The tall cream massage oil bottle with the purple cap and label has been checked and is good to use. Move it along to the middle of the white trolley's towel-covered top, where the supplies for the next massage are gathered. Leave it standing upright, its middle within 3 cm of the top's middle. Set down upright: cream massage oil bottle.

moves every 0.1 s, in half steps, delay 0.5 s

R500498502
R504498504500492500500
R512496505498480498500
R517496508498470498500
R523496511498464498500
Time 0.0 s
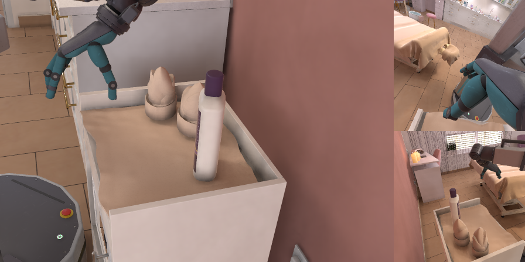C535 R454610430504595469401501489093t515490622i521603619m504605623r487605619l472601598e457567464

R525494511498460498500
R527494511496460496500
R525496511496462496500
R527496511498460496500
R527494509498460496500
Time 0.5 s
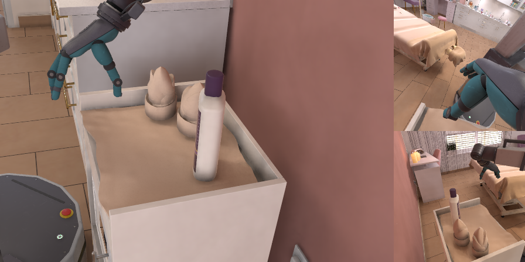C535 R458609431511595470405502470093t515490622i521603619m504605623r487605619l472602598e455566469

R527494509498462496500
R527494511498462498500
R527494509496460498500
R527496509496460496500
R527496509498462496500
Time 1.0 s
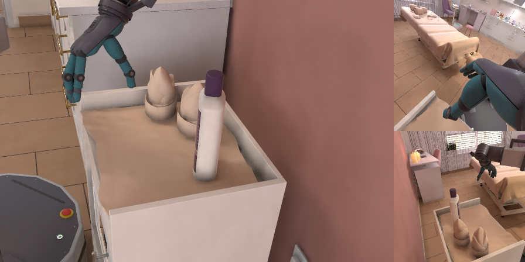C535 R466608433525594475422503437093t515490622i521603619m504605623r487605619l472602598e450565477

R527494509498462496500
R527494509498460496500
R527494509498460496500
R527494509498462496500
R527494509498462496500
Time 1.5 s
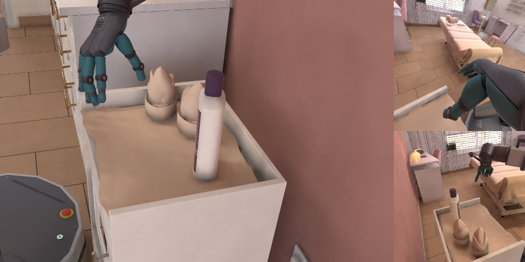C535 R473607435534593484449503414093t515490622i521603619m504605623r487605619l472602598e445565480

R529494509498460496500
R527494509498462496500
R527496507498462496500
R527496507498460496500
R529494509498460496500
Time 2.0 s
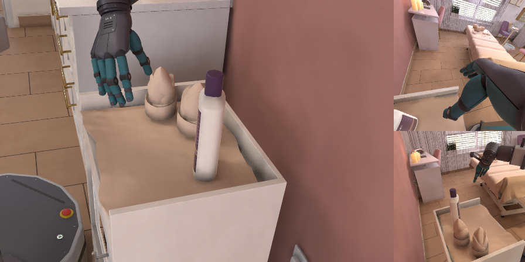C535 R481606438540592496483503401093t515490622i521603619m504605623r487605619l472602598e440565479

R529494509498462496500
R529496507498462496500
R529496507498460496500
R529494507498460496500
R529494509498462496500
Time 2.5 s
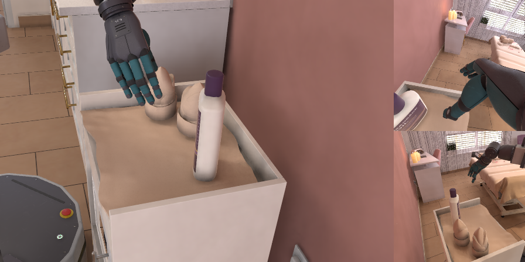C535 R489605440541591509519501402093t515490622i521603619m504605623r487605619l472602598e438565474

R529494509500462498500
R529496507500462498500
R531496507498460496500
R531494509498460496500
R531494509500460496500
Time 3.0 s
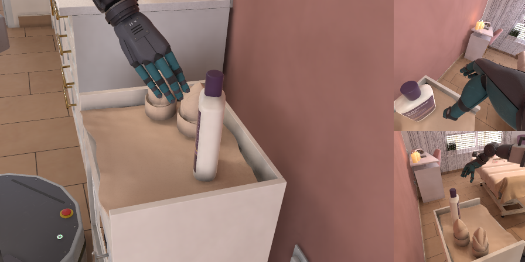C535 R497604442538590522553498415093t515490622i521603619m504605623r487605619l472602598e439565466

R531496509500460498500
R531496509500460498500
R531494509500462496500
R529494507498462496500
R527496507498460496500
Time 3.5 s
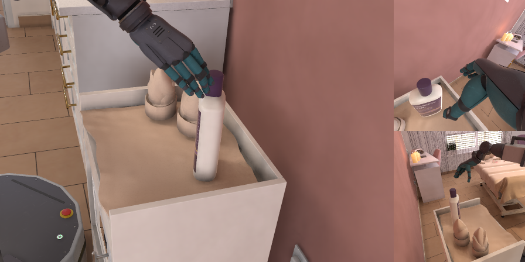C535 R505603444530589533579496439093t515490622i521603619m504605623r487605619l472602598e445565456

R527496509500460498500
R523496509500466498500
R517496506498472498500
R510496505498482498500
R504498504500492498500
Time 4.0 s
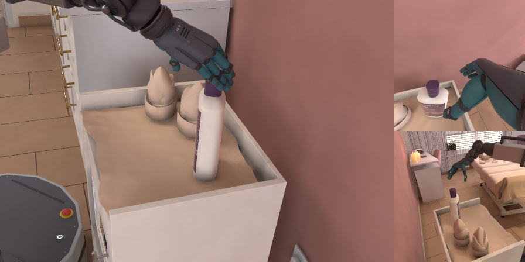C535 R512602446519589541595493471093t515490622i521603619m504605623r487605619l472602598e455564446

hold
hold
hold
hold
hold
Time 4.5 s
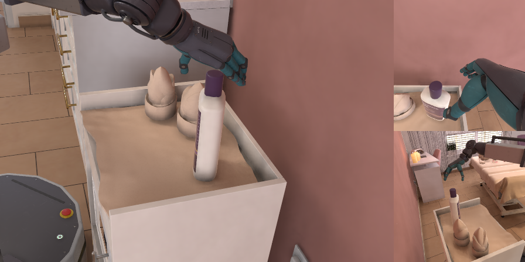C535 R516602447511590543599491492093t515490622i521603619m504605623r487605619l472602598e463564439

R500496504
R499496506
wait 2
R500502504
R503520510500496500500t500504500i500497501m500496500r500496500l500498501
R508542521500494502500t500505500i500496501m500495500r500495500l500497502
R513562530500492502500i500496501m500495500
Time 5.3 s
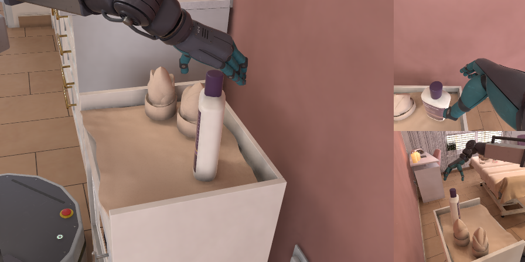C535 R516601448511589543599491492093t515490622i521603619m504605623r487605619l472602598e462564440

R512574536500490500500t500505500m500495500r500496500
R510580537500490500500t500504500m500495500r500496500l500497501
R506576539500490500500m500497500l500497502
R502566534i500499501l500498501
R499554528t500501500i500496501
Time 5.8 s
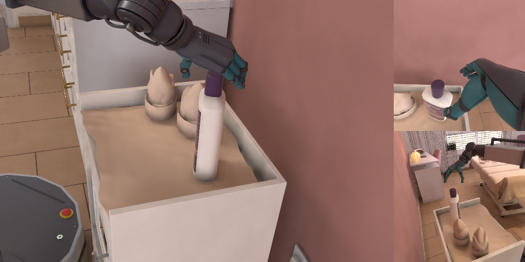C535 R517608450509589544600492495092t515494622i521600620m504601623r488601620l472599600e465571442

R499542524i500497501
R498528518
R499514510
hold
hold
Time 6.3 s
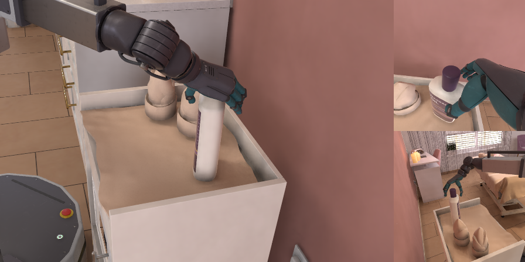C535 R519627459506589545600492503084t515498622i521599621m504596623r488597620l472596601e467587447

hold
R500502504t500503500i500498500m500496500r500497500l500497501
R499506506t500507500i500495501m500493500r500494500l500495502
R499506506t500510500i500492502m500490500r500491500l500492503
Rt500511500i500490501m500489500r500489500
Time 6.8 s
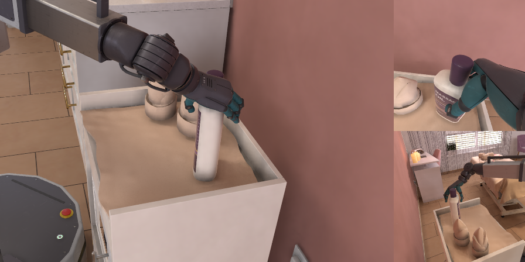C535 R519633462506589545600492503082t515499622i521596621m504596623r488597620l472596601e467591449

Rt500509500i500489501m500489500r500489500l501494502
Rt500498500i500489500m500489500r500489500l501494502
Rt500493500i500499500m500489500r500489500l500494502
Ri500503500m500489500r500489500l500493502
Rt501512499i500496500m500498499r500498500l500494501
Rt501528497i500487499m500498498
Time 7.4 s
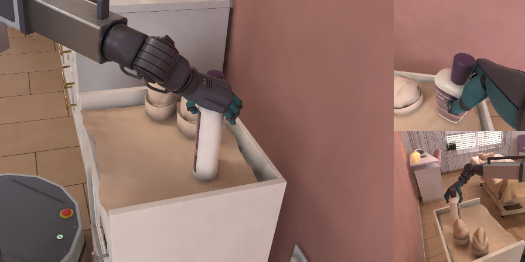C535 R519634462506589545600492503062t515508622i521586623m504585623r488586620l472588605e467592449

Rt503538492i499480498m500495497
R500496504t501531493m500489496r500493498
R500488504500500500500t500533491i500478497m500483496r501491498l500497501
R500480502l500495501
R498466502502500502500t499533491
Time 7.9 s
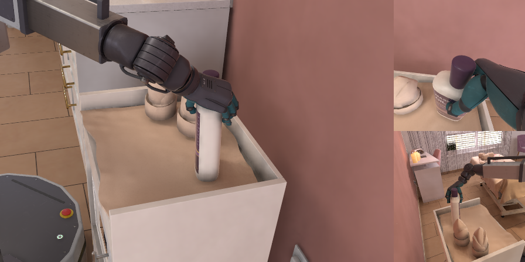C535 R519634462506589545600492503057t515506622i521580623m504576623r488575620l472578607e467592449

R496454504
R489458509502500504500
R485466510t501535490i500482497m501486496r500493499
R487478507
hold
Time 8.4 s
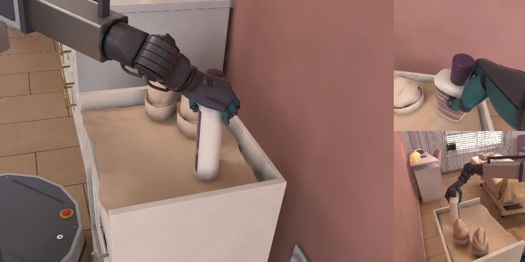C535 R519632463505589545600493503053t516510623i521578623m503577623r488575619l472574608e468589449

hold
hold
R485492510
R470492521
R457492528
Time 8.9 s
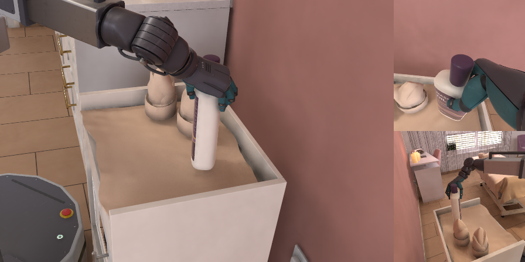C535 R517625464503589546600495503053t515509623i521578623m503577623r487575619l473572608e466584450

R450492531
R440494536
R435494539
R435494541
R444498536
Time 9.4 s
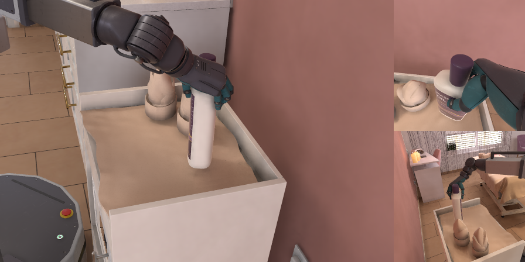C535 R513625466503589546600495503053t515509623i521578623m503577623r487575619l473572608e461584454

R455510527
R468520521
R483524512
R493522505
R498516502
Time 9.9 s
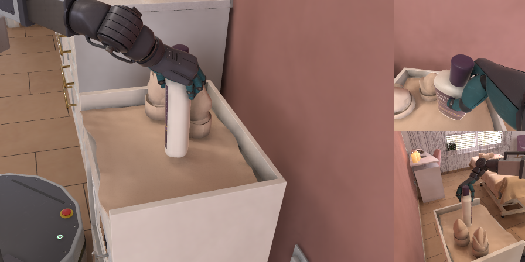C535 R497625476503589546600495502053t515509623i521578623m503577623r487575619l473572608e445584463

R500506500
R498500502t500535490m501486497r501493499
R498496502
hold
hold
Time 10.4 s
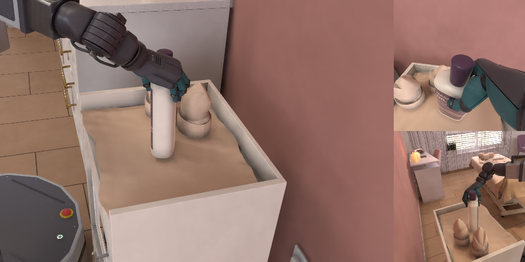C535 R491633480503589546600495503053t515509623i521578623m503577623r487575619l473572608e441590466

R502500502t500518497i499491499m500492498r500496500
R504500502t501500500i499500500m500500499r500499500
R504498502t500499500i500501500m500501500r500501500l500501500
hold
Rt499500499i501501500m500501500r500501500l500502500
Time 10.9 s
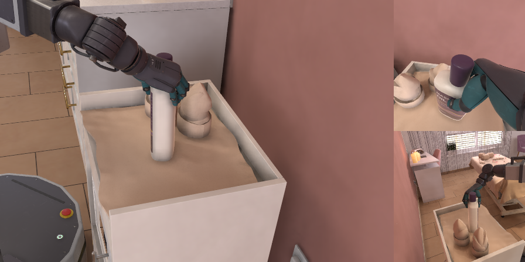C535 R491634479503589546600495503053t515509623i521578623m504577623r487576619l473572608e441590466

R500498502t500499500m500501500r500502500l500502500
R500486496t500496499i500504500m500505500r500505500l500506499
R499472490t500496499i500508500m500508500r500509500l500509498
R498458480i500511500m500510500r500511500l500512497
R499446474t500496499i500510499m500510500r500512500l500514496
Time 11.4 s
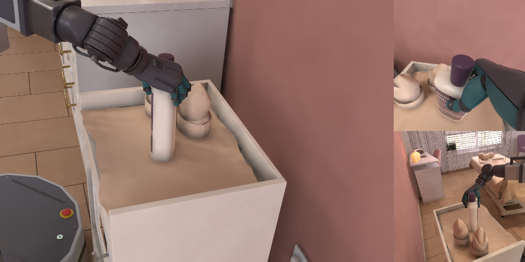C535 R492634479503589546600495503057t515507624i521580623m504579623r487577620l473573608e441590466

R497432468t500494500i500509498m500510500r500512500
R496422463t500492500i500509498m500511500l500510496
R492422461t500491500i500510497m500511500r500510500l500508497
R492424465t500492500m500509500l500507496
R491436469l499506497
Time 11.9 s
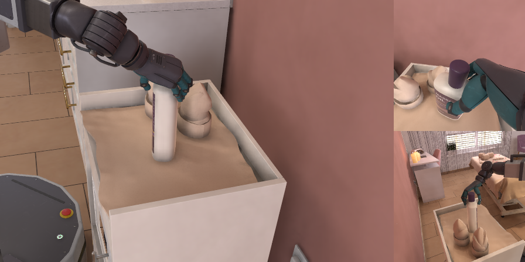C535 R492627476503589546600495503071t515503622i521590623m504588623r487587620l473584606e442584462

R492450477r500503500
R495472487r500503500
hold
hold
hold
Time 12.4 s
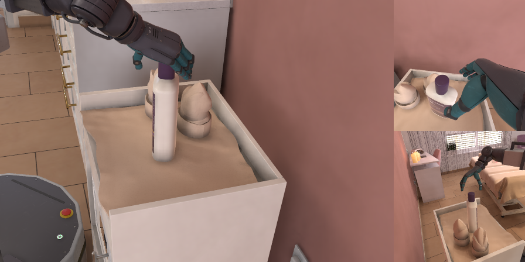C535 R490607466503589546600495503093t515491622i521603619m503604623r487603620l473599600e441568454

hold
hold
hold
hold
hold
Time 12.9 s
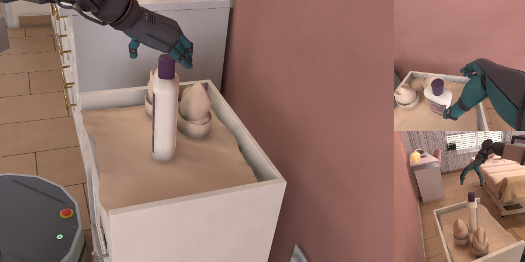C535 R489603463503589546600495503093t515490622i521603619m503605623r487606620l472602598e441565452

hold
hold
hold
hold
hold
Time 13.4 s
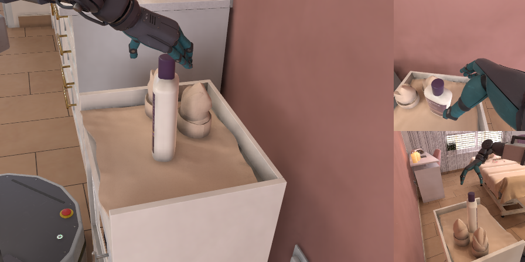C535 R489603463503589546600495503093t515490622i521603619m503605623r487606620l472602598e441565452

done
